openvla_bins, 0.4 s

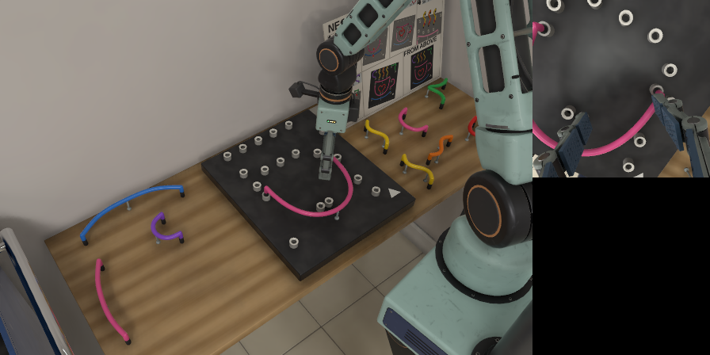R 136 -44 1146, 0 66 75, 17 -74 65, 80. Base. Camera 1695, 0 -67 -75

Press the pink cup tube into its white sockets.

125 142 119 127 163 168 182 128 128 128
